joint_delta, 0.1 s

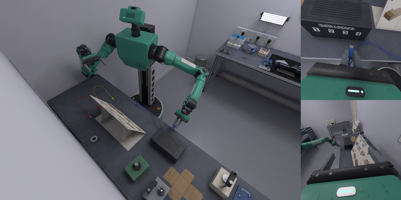R joints 44 24 -13 131 -101 75 -2, 490 -62 1254, 33 92 -22, 94 -34 2, 110. L joints -40 61 36 107 -93 48 -29, 475 577 915, 66 -25 -70, -35 -94 0, 15. Torso joints 665. Base. Camera 1079 669 1879, -59 -30 -75, -46 89 1

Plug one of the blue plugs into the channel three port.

L539522441458477458536485
